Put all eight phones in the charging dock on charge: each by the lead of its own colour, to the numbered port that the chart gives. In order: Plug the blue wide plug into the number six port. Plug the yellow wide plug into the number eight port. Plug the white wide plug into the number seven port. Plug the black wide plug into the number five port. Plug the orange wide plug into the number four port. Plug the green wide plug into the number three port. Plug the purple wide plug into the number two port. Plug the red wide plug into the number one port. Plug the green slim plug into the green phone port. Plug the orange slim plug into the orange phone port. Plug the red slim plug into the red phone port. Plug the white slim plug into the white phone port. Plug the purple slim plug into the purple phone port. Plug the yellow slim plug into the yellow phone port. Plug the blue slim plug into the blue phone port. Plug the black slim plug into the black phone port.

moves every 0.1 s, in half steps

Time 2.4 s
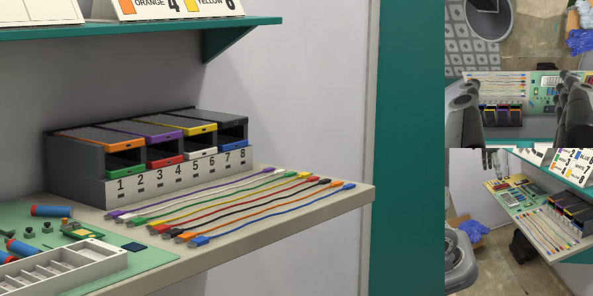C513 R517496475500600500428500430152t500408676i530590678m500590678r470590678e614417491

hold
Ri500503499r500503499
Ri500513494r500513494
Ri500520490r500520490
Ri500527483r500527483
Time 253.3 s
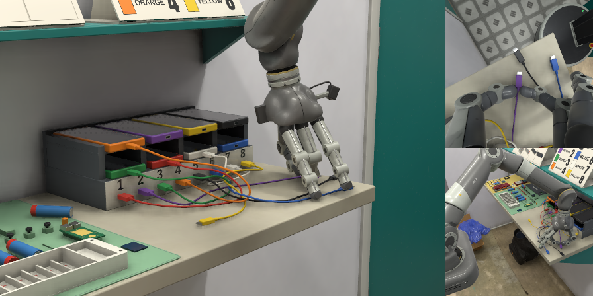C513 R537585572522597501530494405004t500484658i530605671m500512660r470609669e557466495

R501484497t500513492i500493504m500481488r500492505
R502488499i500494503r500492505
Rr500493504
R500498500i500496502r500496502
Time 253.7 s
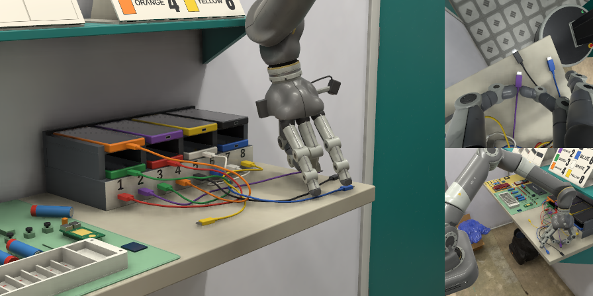C513 R537583572522597501531494405004t500484659i530599674m500512660r470601674e558464494

Ri500496502r500498501
Rr500498501
R499498498500498500500
R495492493500488500500
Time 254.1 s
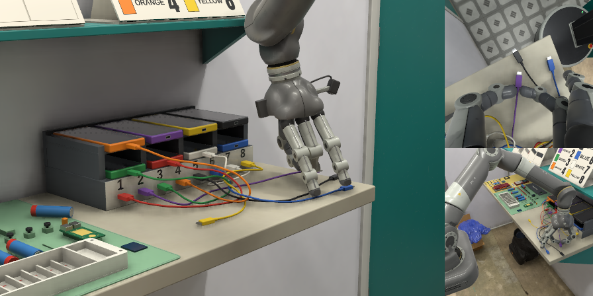C513 R537582571522597502532494406004t500484659i530596676m500512660r470598675e558464494

R491486484500474500500
R485476476500456500500
R480468469503444501500
R478466464503438501500
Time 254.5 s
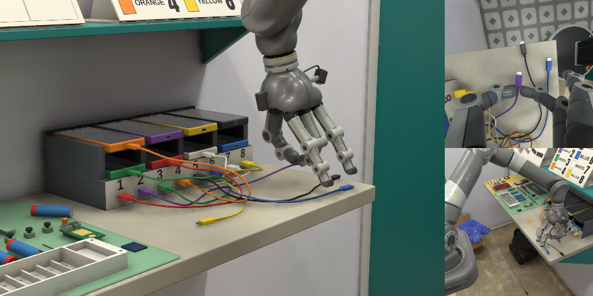C513 R533577566520598510564495423004t500484659i530595676m500512660r470598675e560458487

R475466461502436499500
R468468461502436499500
R462472462500434500500
R457474460501434502500
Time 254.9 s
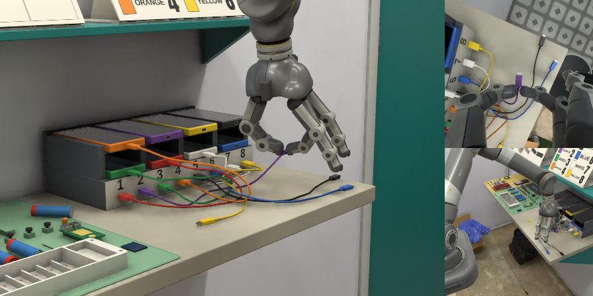C513 R525570557512597519594496465004t500484659i530595676m500512660r470598675e566450478

R452476460503436501500
R450476459503436501500
R448476459501436502500
R442480462499438503500e516486491
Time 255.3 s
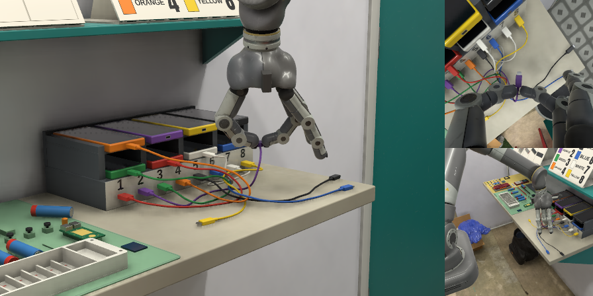C513 R513564548500597523599497515004t500484659i530595676m500512660r470598675e572443475

R433482466501438502500e505496496
R417488468501440502500e496502511
R408492479499446503500
R413498496499458503500
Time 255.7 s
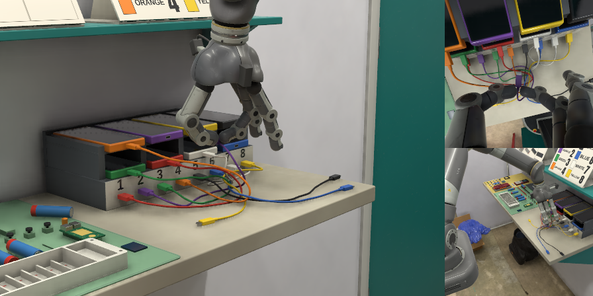C513 R497562542490597521585497552004t500484659i530595676m500512660r470598675e571444476

R422498512501472502500
R441500521500484500500
R462502523
R480502515499500503500
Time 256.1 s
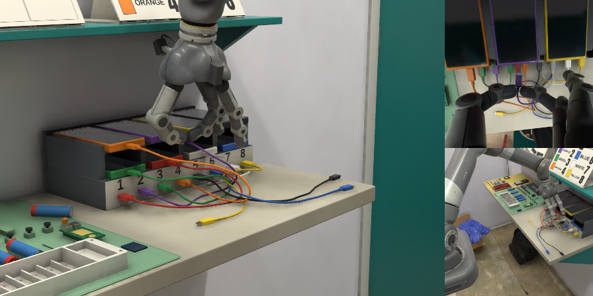C513 R483562546488597520577497564004t500484659i530595676m500512660r470598675e565451482

hold
hold
hold
R501500502
hold
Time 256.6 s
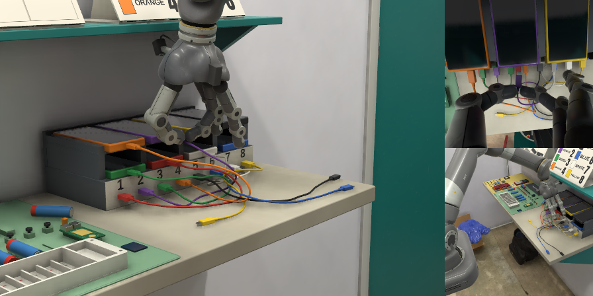C513 R482562546487597520577498564004t500484659i530595676m500512660r470598675e565451483

hold
R495500504503498497500
R491500508504498494500
R491500508503500497500
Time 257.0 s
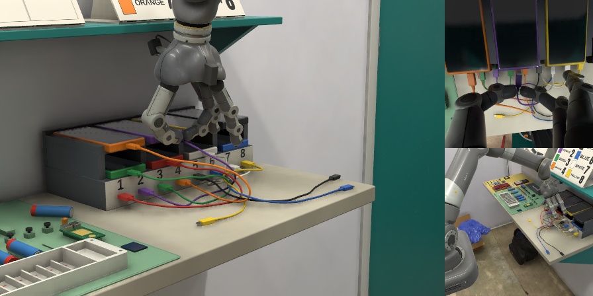C513 R481562547489597521576494564004t500484659i530595676m500512660r470598675e564453483

R494500507
R496498506
R493500505
R494500507
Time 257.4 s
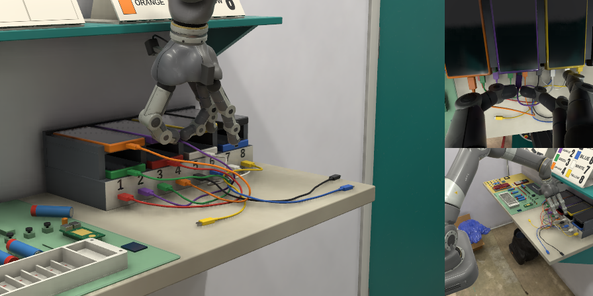C513 R480562548489597522576494564004t500484659i530595676m500512660r470598675e563455483

R495500509
R493500509
R492500512
hold
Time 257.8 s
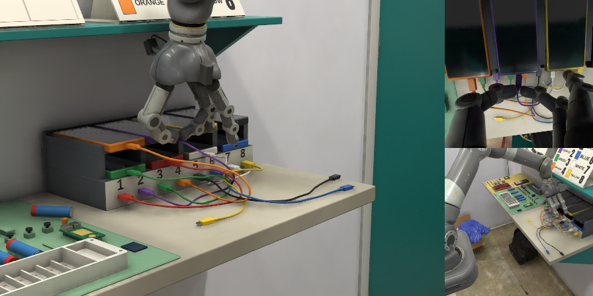C513 R480562549489597521576494564004t500484658i530595676m500512660r470598675e562455484

R493500509
hold
hold
hold
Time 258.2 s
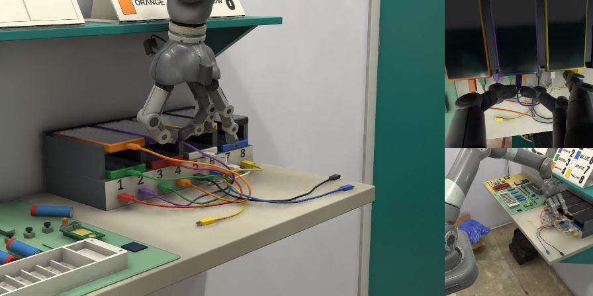C513 R479562549489597522577494564004t500484658i530595676m500512660r470598675e562455484

R499500503t500510494i500499500m500485491r500499500
R502500499t500503498m500495497
R502500499t500499500i500501500m500501500r500501500
R504500498t500498500i500501500m500502500r500501500
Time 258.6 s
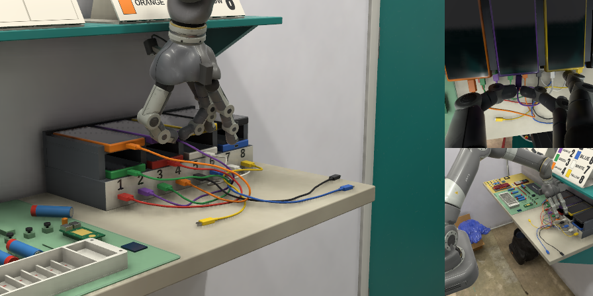C513 R480562549489597522577494564005t500484658i530596676m500512660r470598675e562455484

R509500492500496500500t500496500m500504500
R514500487499494503500t500495500i500503498m500506500r500503498
R513504494497494503500t500497500i500515491r500514492
R508506503499494503500i500520488r500520487
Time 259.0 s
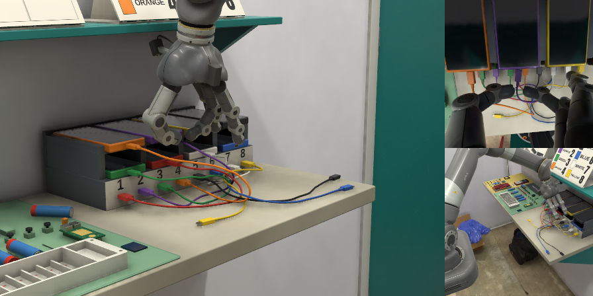C513 R482563548486597520574496567014t500480658i530605671m500518660r470607671e564452483

R504506505i500519488m500501500r500518487
Ri500514490r500512490
Ri500509493r500508493
hold
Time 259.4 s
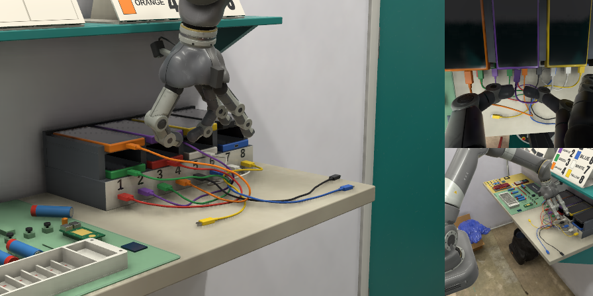C513 R482563548486597520573496568015t500480658i530623659m500518660r470622659e565452483

Rt500505500i500503497m500495500r500503498
R500500500498500501500
Rt500505500m500495500
Rt500504500m500495500
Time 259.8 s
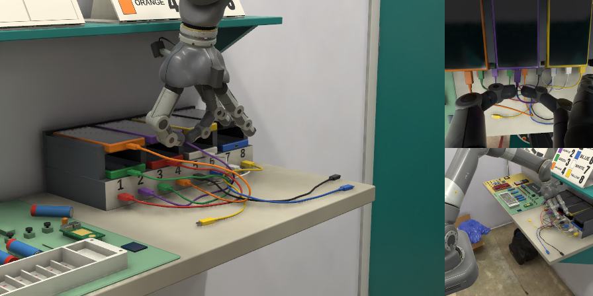C513 R482563548486597520573497568005t500484658i530622660m500513660r470625657e565452484

R502500499t500504500m500495500
Rt500504500m500495500
R500500500t500505499m500495499
R497498503t500505499m500494499
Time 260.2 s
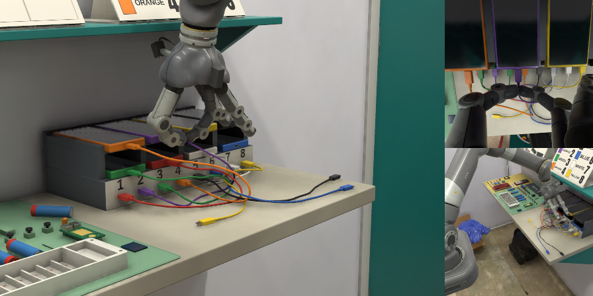C513 R482564548486597520573497568000t500488659i530622660m500509661r470625657e565452484

R492496508t500505499m500494499
R491494508t500501499m500497499
R490496511t500502498i500501499m500496497r500498502
R488498514i500499500m500495497r500497503
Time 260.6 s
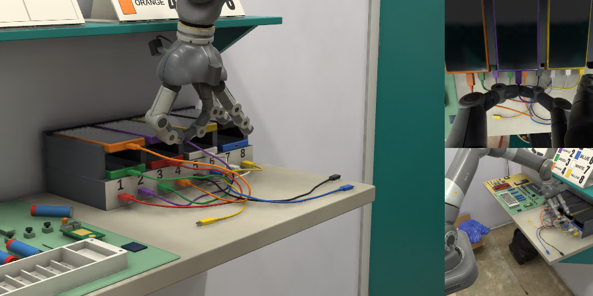C513 R481563549486597519573497568000t500488659i530621661m500509661r470624658e564453485

R487500514t500503498i500499501r500496503
R488500512
R487498514i500502498r500498502
Ri500501499r500496503
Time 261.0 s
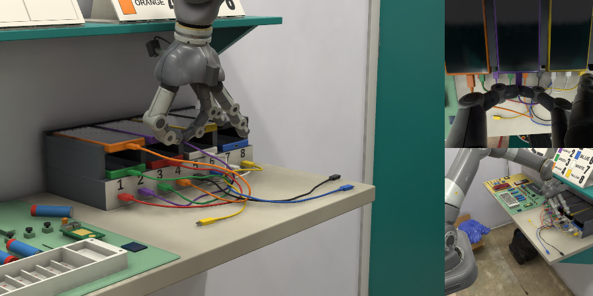C513 R481563549486597519573497569000t500488659i530619662m500509661r470620661e563454486

R488496514
R495496509i500498502r500498502
R502496504r500499501
Ri500499501
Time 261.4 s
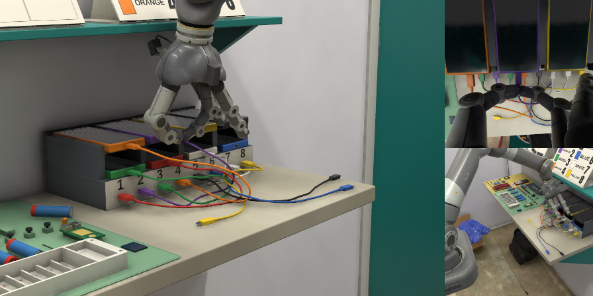C513 R481563549486597520573497568000t500488659i530618663m500509661r470616664e564453485

Ri500501499r500501499
R499500503
hold
Rt500503498i500503497m500495498r500505496
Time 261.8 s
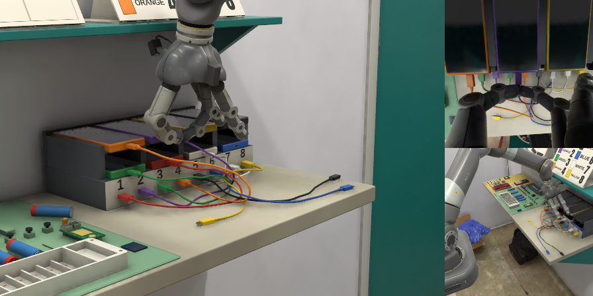C513 R481563549486597520573497568000t500488659i530617664m500509661r470616665e564453485

Rt500499498i500505496m500500498r500505496
R503498501t500493499m500508499r500505496
R504496498t500488500m500513499r500505496
R508496492t500489500i500505495m500512500r500505495
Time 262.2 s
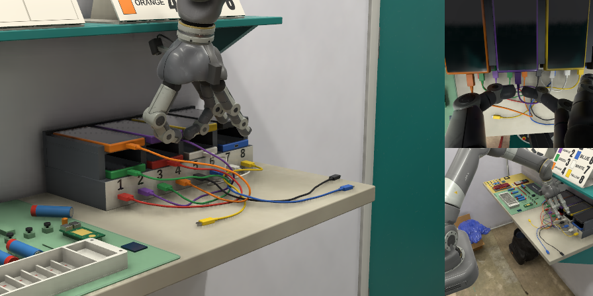C513 R481562549486597520573497568014t500480658i530621660m500517660r470621661e564452485

R522496480
R537494465i500504496r500505496
R549494446i500503497
R552500428499502498500i500503497e531468441
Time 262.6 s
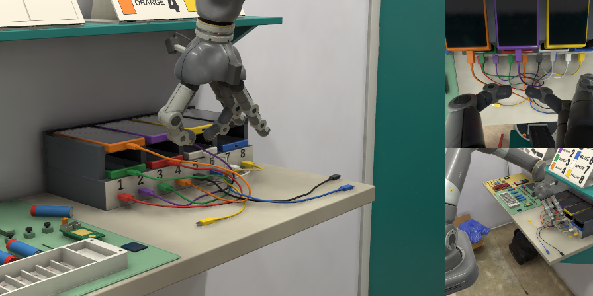C513 R490561539485597519573498568023t500475658i530620661m500522660r470623659e570445479

R533518410497506497500e517490432
R509538400497510497500i500503497r500502498e502510438
R498556409497510497500i500503497
R496562425497508499500i500506494
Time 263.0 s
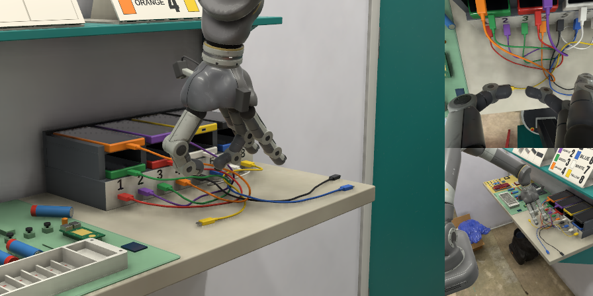C513 R493571519488598518578498563024t500475658i530617663m500522660r470623659e571446466

R499550446497506499500
R500532465
R500516485r500503497
hold
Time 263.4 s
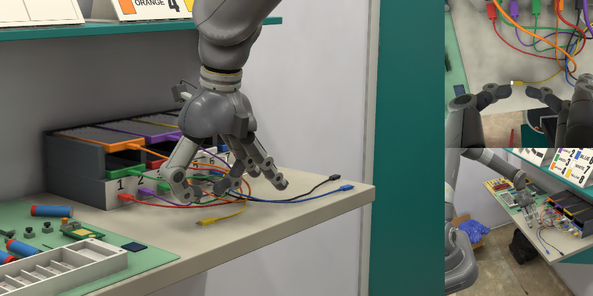C513 R493577512489598518579498561024t500475658i530619662m500522660r470623659e569450461

hold
R500500500
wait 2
R500516500
R500532500
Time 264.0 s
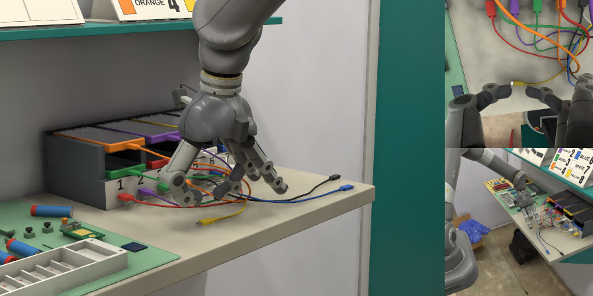C513 R493580512489598518579498561024t500475658i530619662m500522660r470622659e569451461

R500538500
R500534500
R503522501
R500510500i500503497
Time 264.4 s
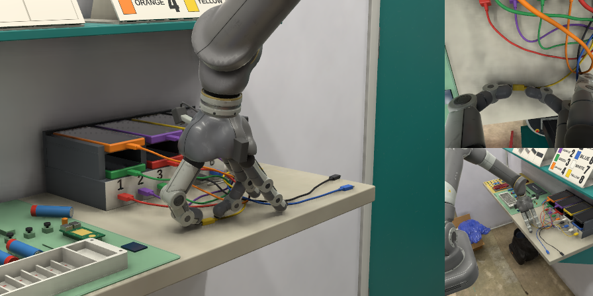C513 R493586512489598518579498561024t500475658i530619662m500522660r470622659e566454461

hold
Ri500503497
Ri500503497
hold
Rt500504500i500508493m500496500r500502498
Rt500505500
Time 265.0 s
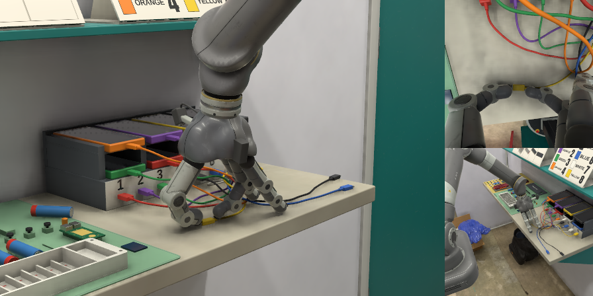C513 R493586512488598518579498561023t500475658i530616664m500522660r470622659e566455461

Rm500496500
Rt500504500m500496501
Rt500499500m500499500
Rt500501498i500502498m500497498r500501499
Rt500501498i500498502m500497498r500498502
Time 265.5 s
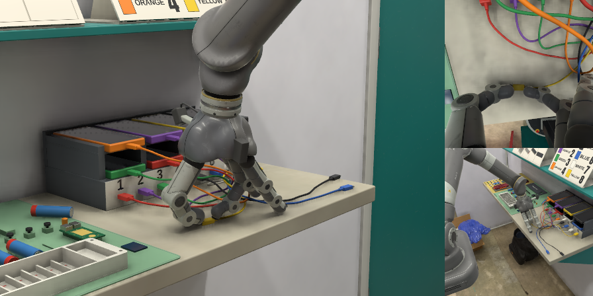C513 R493586512488598518579498561016t500479658i530621660m500518660r470621660e566455461

Rt500502499i500496503m500496499r500496503
Ri500496503m500496499r500496503
R500494500i500496503r500495504
R500490500t500503499i500494504r500493505
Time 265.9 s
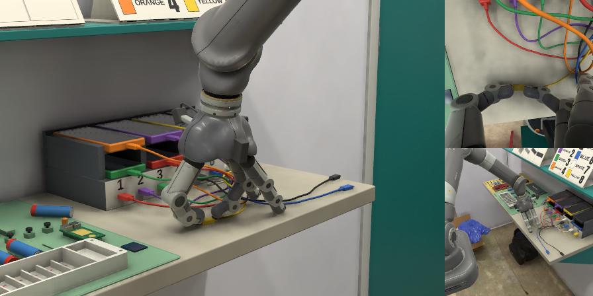C513 R493586512489598518579498561016t500478658i530616664m500518660r470618663e566454461

hold
Ri500495503r500496503
Ri500495503m500496498r500495503
Ri500495503
R502498499500498500500
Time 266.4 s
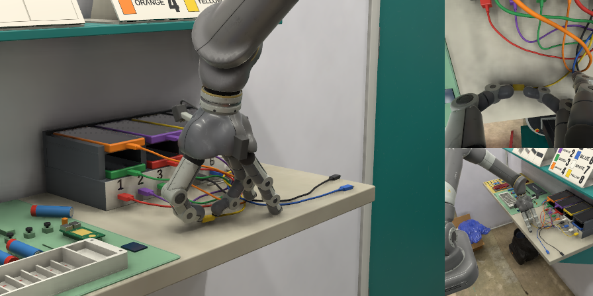C513 R493585512489598518579498561016t500479658i530608669m500518660r470611668e566454461

R508498488498488501500r500495503
R518496475498478501500
R527496467501474502500
R532498462501476502500
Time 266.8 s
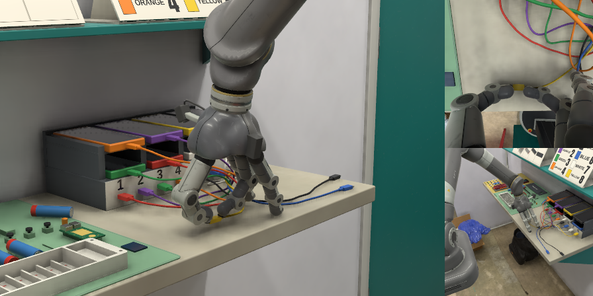C513 R496584507486598516569498572016t500479658i530606670m500518660r470607670e570449461

R533500471500484500500
R529504481
R515506496498506501500
R506506508498514501500
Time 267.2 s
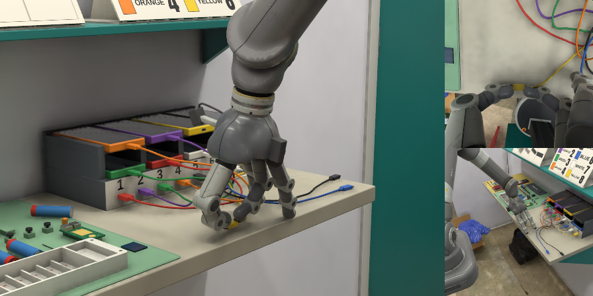C513 R502584503485598515565498576016t500479658i530606670m500518660r470607670e573446460

R499508513499516498500
R499508513500514500500
R501508508499510503500
hold
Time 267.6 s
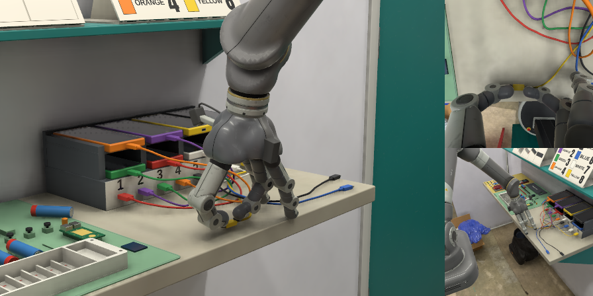C513 R501585505487598517571497570016t500479658i530606670m500518660r470607670e572448458

R503508503
R503508501
hold
hold
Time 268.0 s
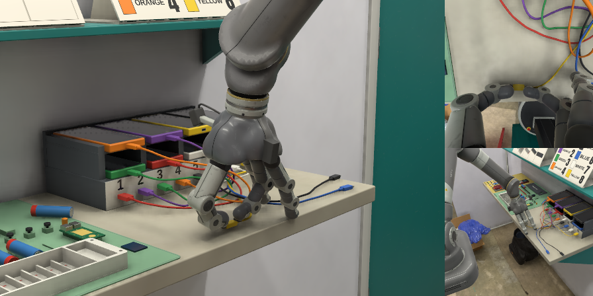C513 R501585505488598518572496570016t500479658i530606670m500518660r470607670e571448458

R500500500500500500500
hold
hold
hold
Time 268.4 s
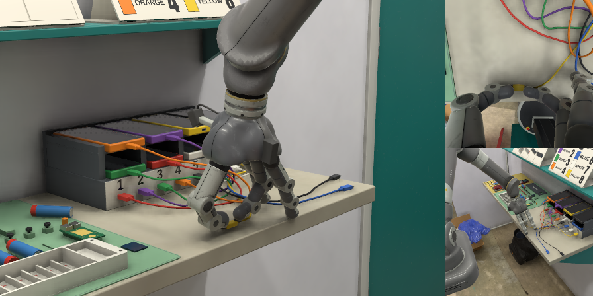C513 R501585505489598518571495570016t500479658i530606670m500518660r470607670e571449457

hold
hold
Rt500502499m500497499
Rt500501500m500499500
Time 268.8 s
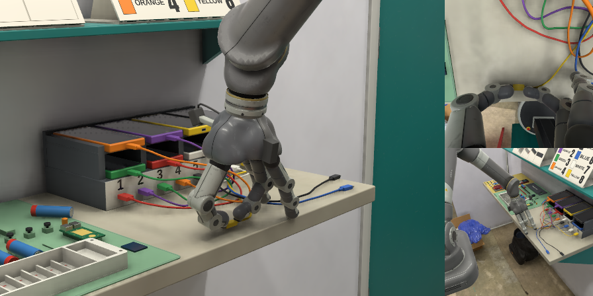C513 R501585505488598518572496570016t500479658i530606670m500518660r470607670e571449458

Rt500499500m500501500
Rt500497500m500502500
Rt500496500m500504500
Rt500495500m500505500
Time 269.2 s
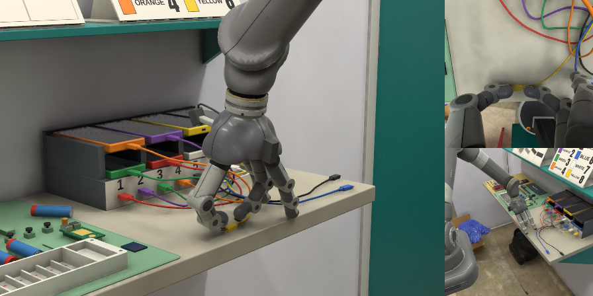C513 R501585505488598518572496570020t500476658i530606670m500520660r470607670e571449458

Rt500495500i500509494m500506500r500507496
Ri500513491r500511493
Ri500514490r500512491
Rt500499500i500510492r500510492
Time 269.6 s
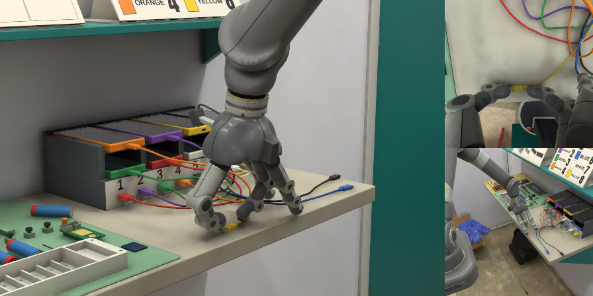C513 R501585505488598518572496570030t500472658i530616664m500525660r470616665e571449458

Ri500506495r500505495
hold
Ri500502498r500504496
R501500502498500501500
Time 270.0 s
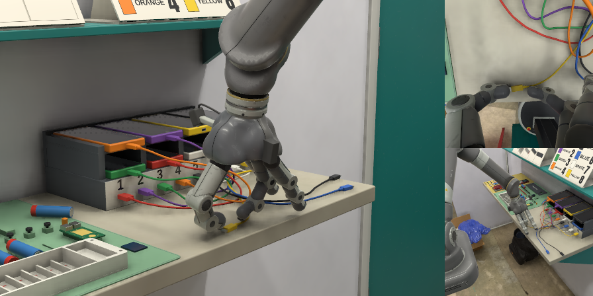C513 R501585505488598518572496570031t500472658i530624658m500526660r470622658e571448458

R503496501497502503500
R503486501
R502478499498500501500
R500480500
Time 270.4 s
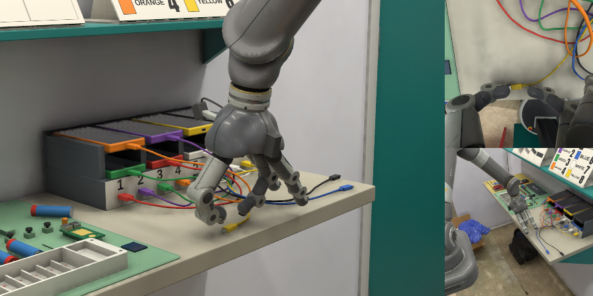C513 R502582505487598516572499569031t500471658i530624657m500526660r470624657e573446459

R501486502
R500494500
R500498500
hold
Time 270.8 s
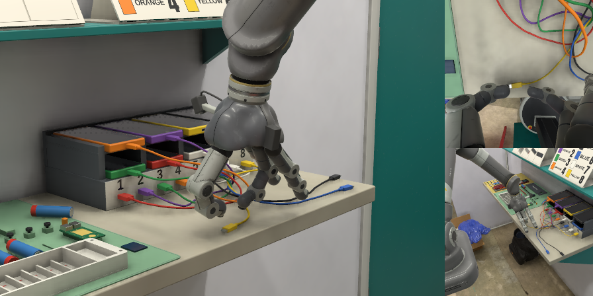C513 R502580506487598516572499569031t500471658i530624657m500526660r470624657e574445459

hold
R502498495500486500500t500509500m500491500
R505498487503470501500t500502500m500497499
R508496479503452501500t500506497i500496504m500490495r500495504
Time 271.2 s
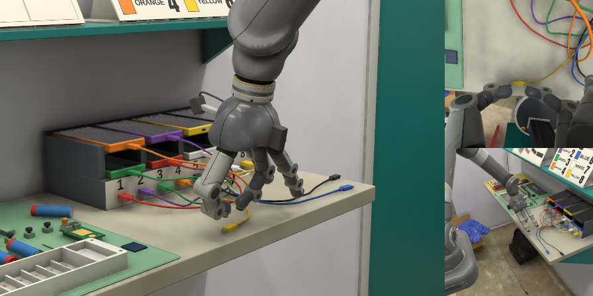C513 R502580504484598515560498580022t500476658i530624657m500521660r470624657e575443461

R509494475503438501500t500503500i500501500m500495500r500501500
R508496479503434501500m500497501e518474536
R508498483503434501500t500502501i500501499m500499502e514478542
R506498489501434502500t500504500m500499501e513478560
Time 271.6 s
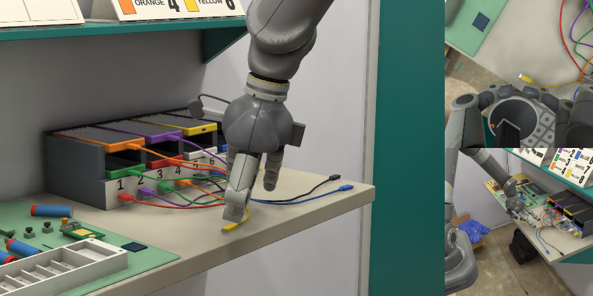C513 R504579499478597507512496599015t500479658i530623659m500517660r470625656e579438469

R506498498501434502500t500502499m500496499r500499501
R505502507501436502500t500507496i500498501m500488494r500494505
R503504512501436502500t500500499i500502498m500499500r500499500
R501504517499436503500t500501501i500505496m500504502r500501499
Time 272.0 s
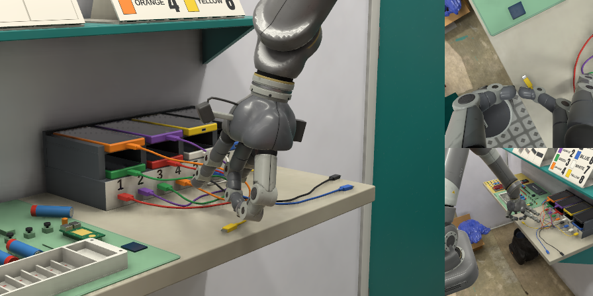C513 R505580500476597496463494593005t500482656i530620662m500511658r470622659e580435484

R501506523499438503500i500505496m500506503
R500506526499440503500i500504496
R499506524499442503500i500501499
R501506522499452503500i500502498
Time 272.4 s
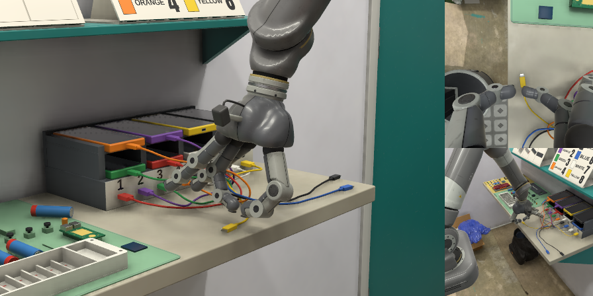C513 R505581505478596486425493566009t500482658i530622659m500515660r470625657e581437501

R501504517499466503500
R501504508500482500500
R499502503500494500500
hold
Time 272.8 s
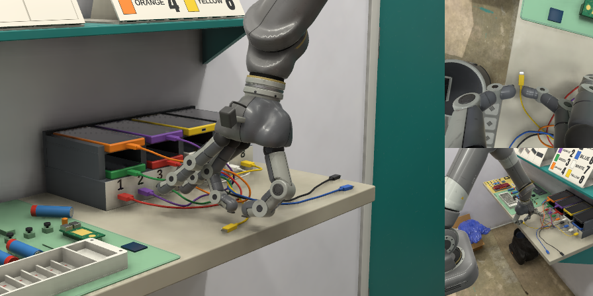C513 R505582506479596483418493556009t500482658i530623659m500515660r470625657e580439506

R501498502500500500500
hold
hold
hold
R497510503500502500500
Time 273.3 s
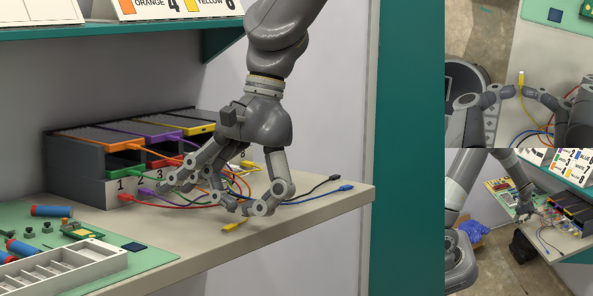C513 R505582507480596483418493556009t500482658i530623659m500515660r470625657e581439506

R494518507500504500500
R494520507500504500500
R497518503
R500512500
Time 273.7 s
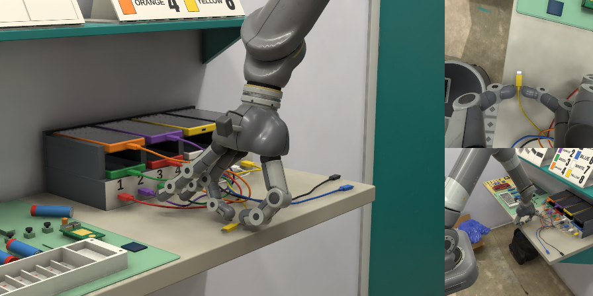C513 R504586508479596483419493558009t500482658i530623659m500515660r470625657e578442507

R500508500
hold
hold
hold
Rt500504500i500502498m500496500
